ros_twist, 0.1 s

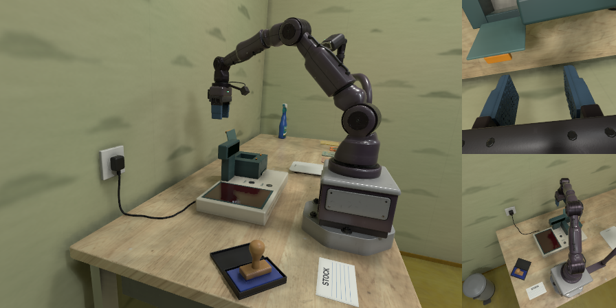R 464 -169 277, 0 1 -100, 0 100 1, 56. Camera 71 758 386, 34 -91 -25, -93 -36 4

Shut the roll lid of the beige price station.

twist: {linear: {x: 0.026, y: -0.124, z: -0.037}, angular: {x: 0.00, y: 0.00, z: 0.00}}
gripper: {position: 0.056}
